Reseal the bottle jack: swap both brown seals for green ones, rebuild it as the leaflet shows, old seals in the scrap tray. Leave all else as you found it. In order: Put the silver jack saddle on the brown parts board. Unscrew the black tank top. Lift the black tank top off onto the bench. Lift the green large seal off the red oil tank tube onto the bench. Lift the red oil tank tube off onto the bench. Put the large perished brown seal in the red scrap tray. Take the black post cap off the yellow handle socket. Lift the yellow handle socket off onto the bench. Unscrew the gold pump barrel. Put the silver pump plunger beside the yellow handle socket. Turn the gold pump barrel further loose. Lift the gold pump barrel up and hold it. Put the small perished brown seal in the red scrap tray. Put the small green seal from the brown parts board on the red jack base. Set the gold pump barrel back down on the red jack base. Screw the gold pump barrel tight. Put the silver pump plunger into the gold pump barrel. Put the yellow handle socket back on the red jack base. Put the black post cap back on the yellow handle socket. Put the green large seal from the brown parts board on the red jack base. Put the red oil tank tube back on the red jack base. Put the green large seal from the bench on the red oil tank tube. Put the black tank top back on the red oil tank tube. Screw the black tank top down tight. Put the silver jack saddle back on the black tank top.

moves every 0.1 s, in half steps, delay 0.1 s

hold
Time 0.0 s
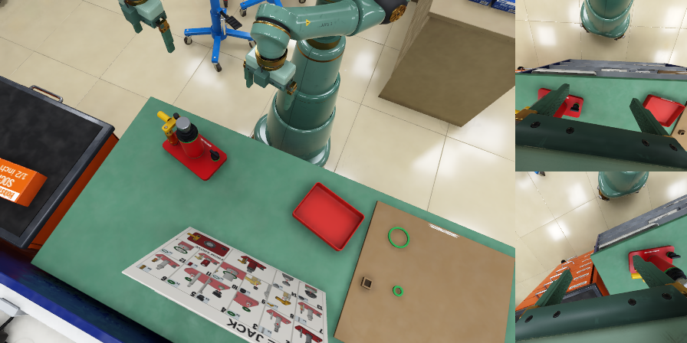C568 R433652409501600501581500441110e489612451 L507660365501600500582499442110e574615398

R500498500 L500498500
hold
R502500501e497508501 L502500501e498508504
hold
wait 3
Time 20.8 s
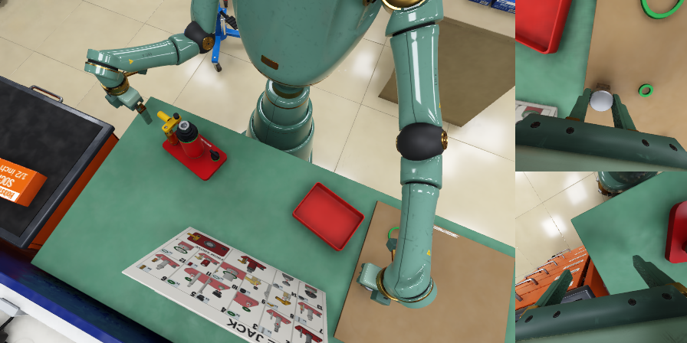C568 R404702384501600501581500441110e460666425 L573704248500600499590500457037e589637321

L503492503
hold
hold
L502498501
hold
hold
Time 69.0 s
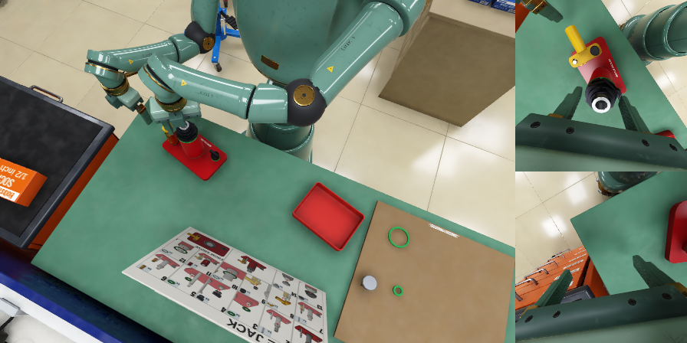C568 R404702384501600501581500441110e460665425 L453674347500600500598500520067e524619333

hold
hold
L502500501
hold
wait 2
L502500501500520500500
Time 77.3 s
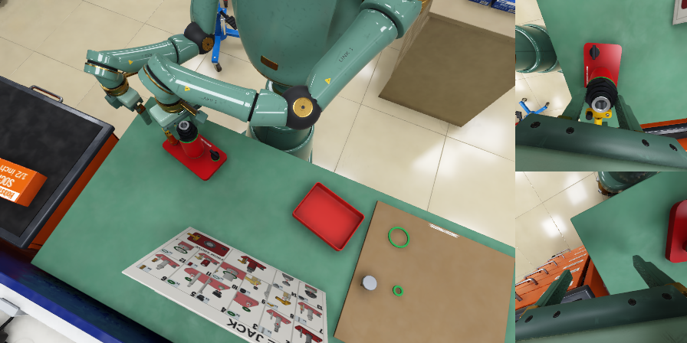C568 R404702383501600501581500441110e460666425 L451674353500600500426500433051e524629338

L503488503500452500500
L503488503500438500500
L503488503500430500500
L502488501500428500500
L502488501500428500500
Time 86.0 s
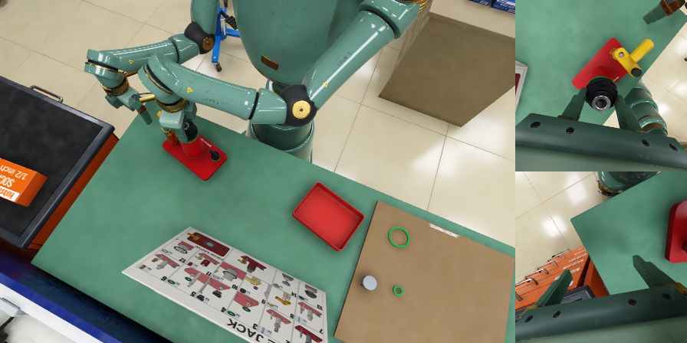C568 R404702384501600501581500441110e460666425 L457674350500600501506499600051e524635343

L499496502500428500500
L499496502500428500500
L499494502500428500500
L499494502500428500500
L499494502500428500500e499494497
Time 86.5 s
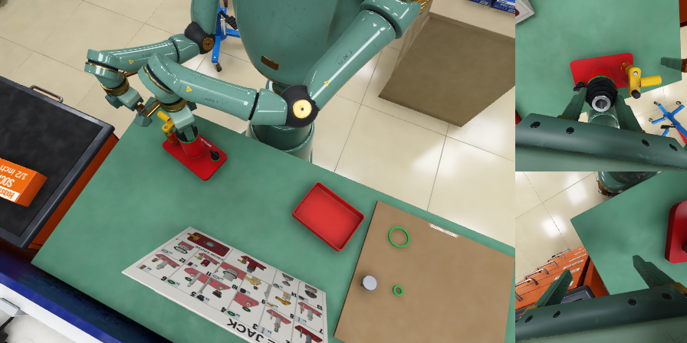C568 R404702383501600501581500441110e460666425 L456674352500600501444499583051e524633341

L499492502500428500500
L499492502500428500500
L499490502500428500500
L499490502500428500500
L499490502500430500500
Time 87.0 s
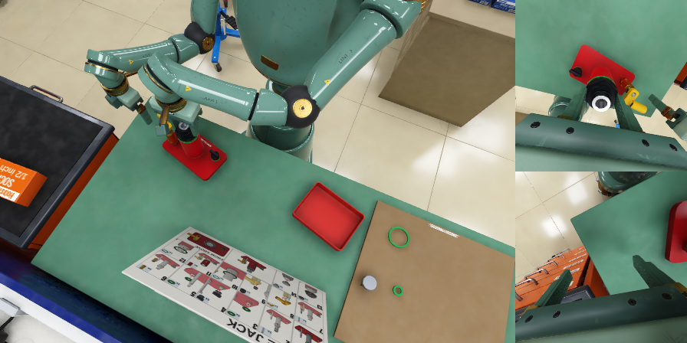C568 R404702383501600501581500441110e460666425 L455674354499600500405499531051e524631339

L499488502500428500500
L502488501500428500500
L502488501500428500500
L502488501500428500500e497488497
L502486501500430500500
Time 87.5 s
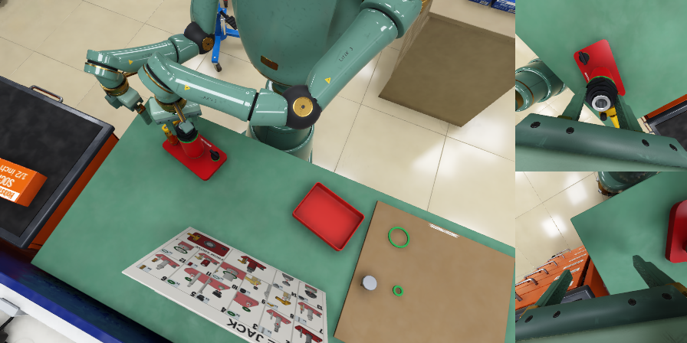C568 R404702383501600501581500441110e460666425 L452674354499600500406499467051e524628337

L502486501500442500500
L502486501500458500500
L502486501500478500500
hold
hold
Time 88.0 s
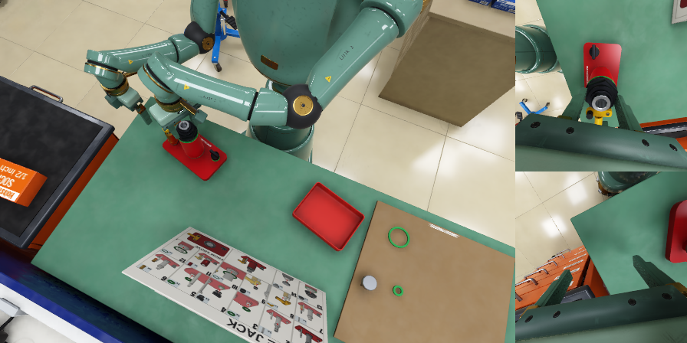C568 R404702383501600501581500441110e460665425 L451674353499600500425499434051e524627337

L502486501500486500500
L502486501500468500500
L502486501500450500500
L502486501500436500500
L504488502500430500500
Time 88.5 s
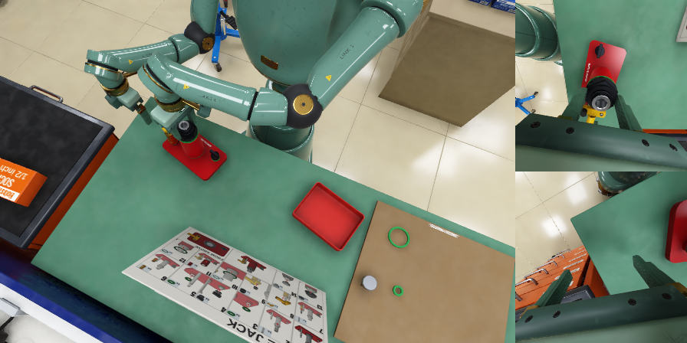C568 R404702383501600501581500441110e460665425 L450674353499600500445499416051e524626337

L504488502500428500500
L504488502500428500500
L504486502500428500500
L504486502500428500500e500490494
L506486502500428500500
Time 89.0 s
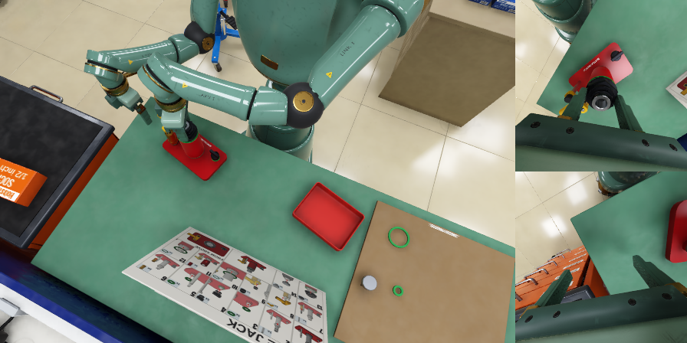C568 R404702383501600501581500441110e460665425 L449674350500600499508499400051e524623335

L506486502500428500500
L506486502500428500500
L506486502500428500500
L506486502500428500500
L506486502500428500500
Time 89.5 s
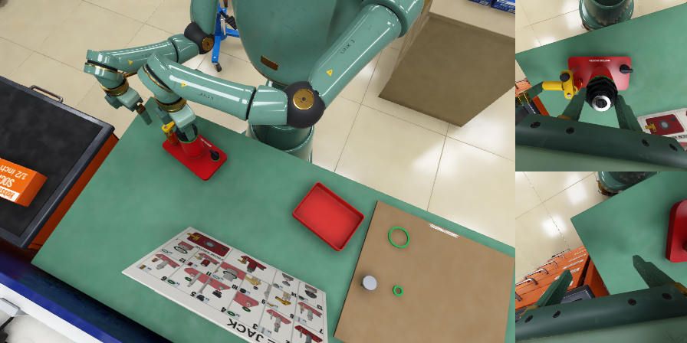C568 R404702383501600501581500441110e460666425 L450674348500600499567499426051e524621334

L505486504500428500500
L505486504500428500500
L505486504500428500500
L504486506500428500500
L504486506500432500500e499486497
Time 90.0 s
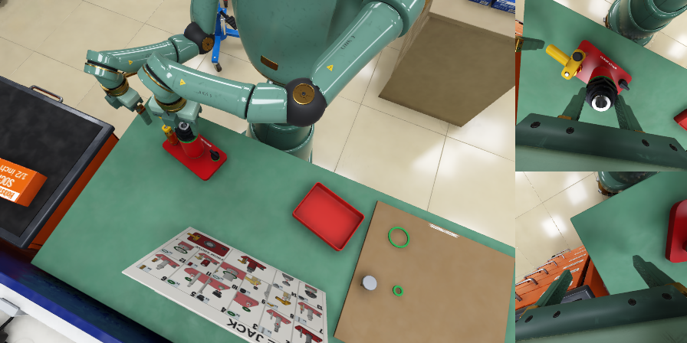C568 R404702383501600501581500441110e460666425 L452674347501600499598499482051e524617333

L502486505502444501500
L503486503502458501500
L503486503500476500500
hold
hold
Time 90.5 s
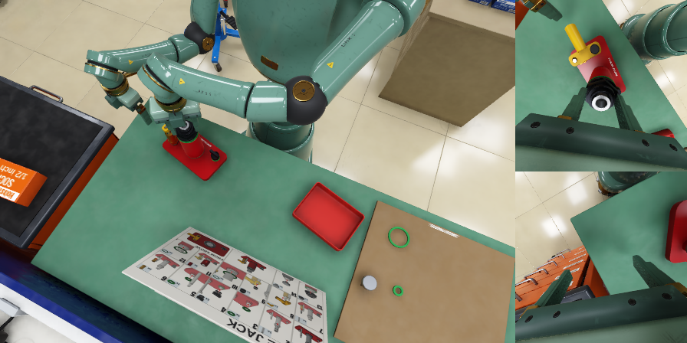C568 R404702383501600501581500441110e460665425 L454674346501600500598499520051e523615332

L502488505
L502490505
L502492505
hold
hold
L502494505500500500516
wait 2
L503502499
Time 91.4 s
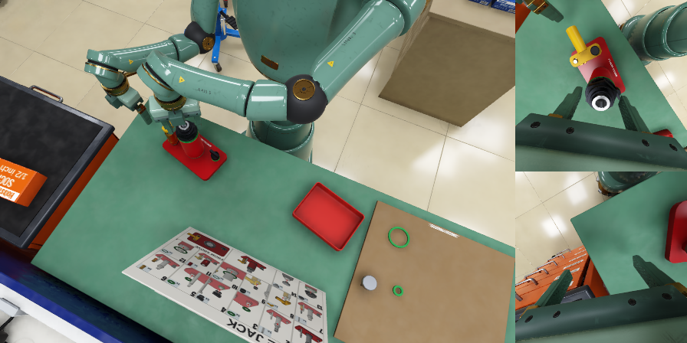C568 R404702384501600501581500441110e460665425 L454673347500600500598500520067e523614332

hold
hold
hold
hold
hold
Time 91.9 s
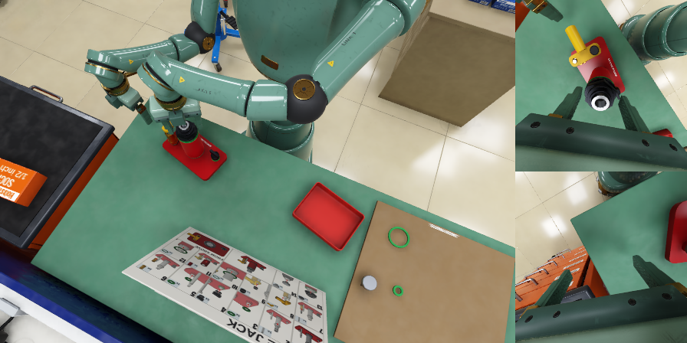C568 R404702384501600501581500441110e460665425 L454673347501600500598499520067e523615332

hold
L502500501
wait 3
L500500500500522500500
L500500500500546500500
L500498500500572500500
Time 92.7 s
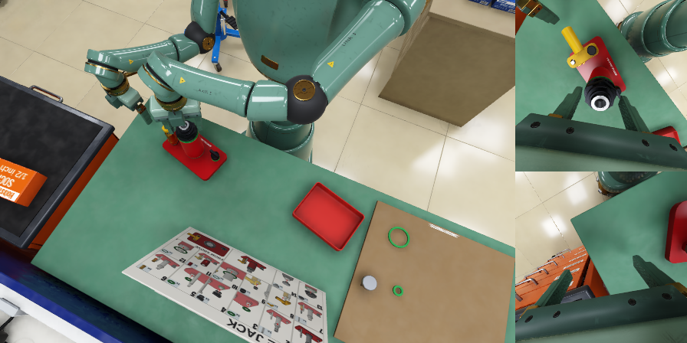C568 R404702384501600501581500441110e460665425 L454673347501600500599499510067e523615332

L500498500502590501500
L500500500500600500500
L500500500500602500500
L501498503500604500500
L501498503500604500500
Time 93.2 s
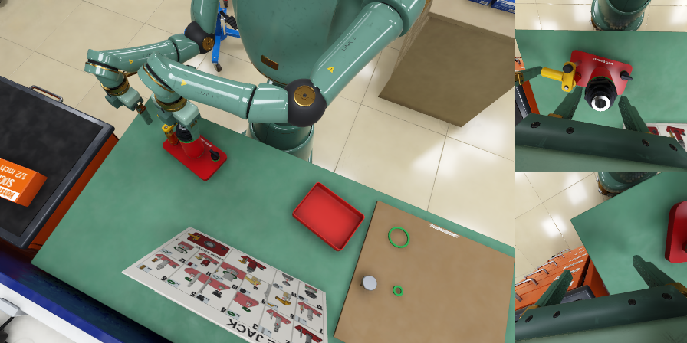C568 R404702384501600501581500441110e460665425 L451673348500600500574500433067e524619333

L502500501500604500500e501522507
L500500500500602500500
L500500500500602500500
L500498500500602500500
L502500501500602500500
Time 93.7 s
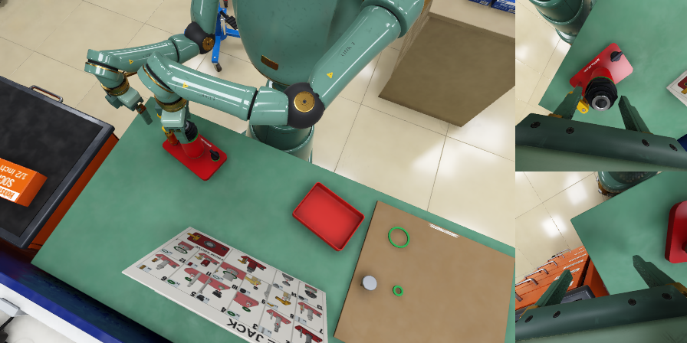C568 R404702384501600501581500441110e460666425 L450673351500600500490500401067e524623335

L502498501499604502500
L502500501499604502500
L499500502500602500500
L499500502498602499500e496516514
L501498503500604500500
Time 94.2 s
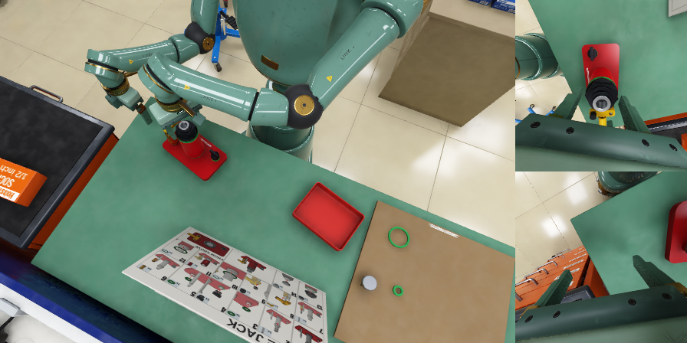C568 R404702384501600501581500441110e460666425 L452673354500600500414500449067e524626336

L502500501500604500500
L500498500500602500500
L500500500499602502500
L500498500499604502500
L502500501500602500500
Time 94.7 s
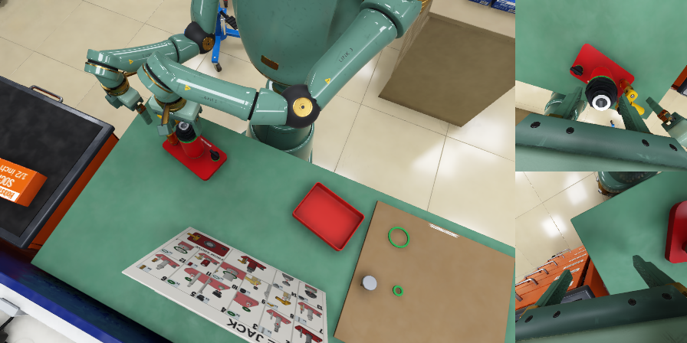C568 R404702384501600501581500441110e460666425 L455673354500600501408499539067e524630339

L502498501500602500500e499514513
L500500500500604500500
L500498500499604502500
L502500501500602500500
L500500500500598500500
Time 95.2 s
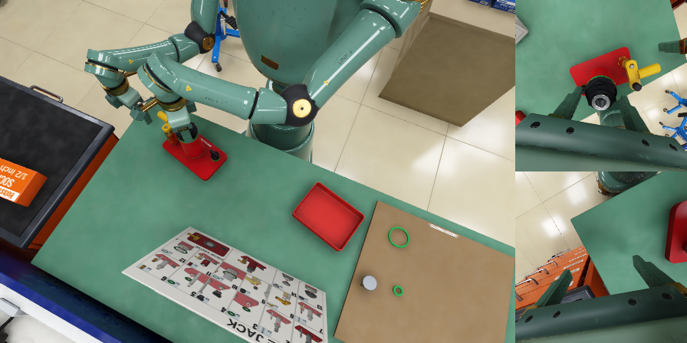C568 R404702384501600501581500441110e460665425 L457673351500600501477499597067e524633341

L500500500500582500500
L499500502499560502500
L501500503500532500500
L502500501500512500500
hold
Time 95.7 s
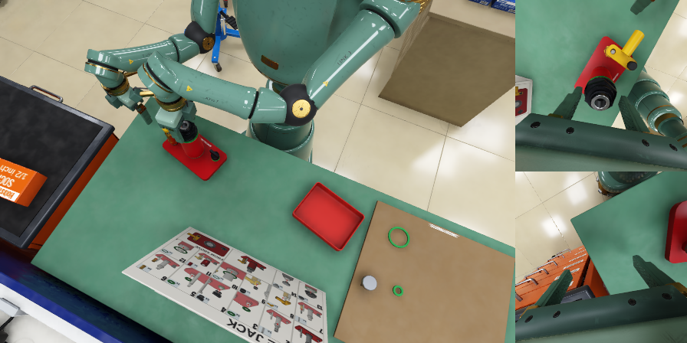C568 R404702384501600501581500441110e460665425 L457673349501600500532499595067e524634343

hold
L499498502500498500491
hold
L502498501500500500491
L502500501
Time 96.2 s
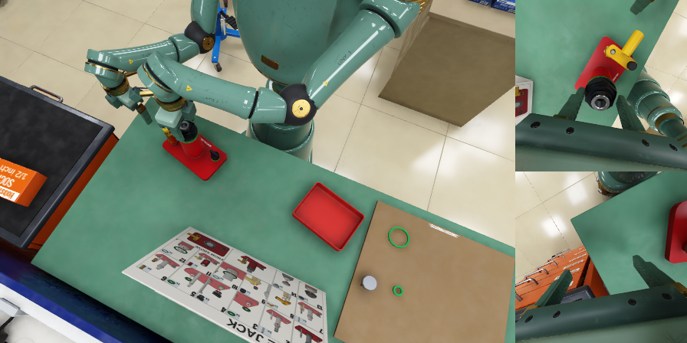C568 R404702384501600501581500441110e460665425 L456673349500600500532500595051e523634343

L501500503500500500491
hold
hold
hold
L501500503500486500500
L502498501500468500500
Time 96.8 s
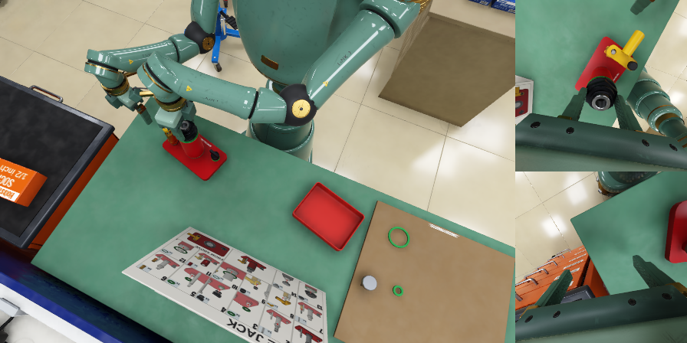C568 R404702383501600501581500441110e460665425 L456673349500600500531500595051e523634343

L501498503500450500500e500500500
L501498503500436500500
L502498501500428500500
L502498501500428500500
L502496501500428500500
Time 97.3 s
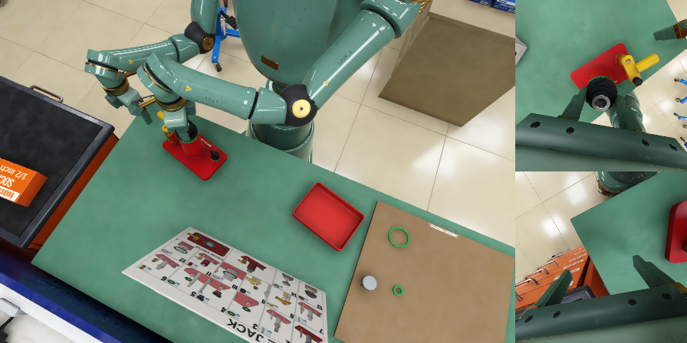C568 R404702383501600501581500441110e460665425 L457673351500600500480500598051e524633342

L502496501500428500500
L502496501500428500500
L502496501500428500500
L502494501500428500500
L502494501500428500500e500494496
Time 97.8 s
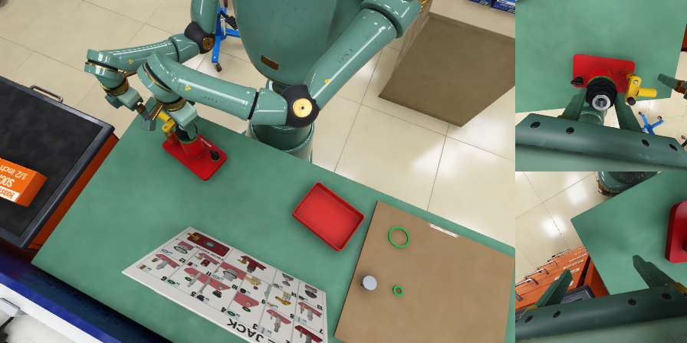C568 R404702384501600501581500441110e460665425 L456673353500600500424500565051e524631340

L502494501500428500500
L502496501500428500500
L500496500500430500500
L500496500500428500500
L502496501500428500500
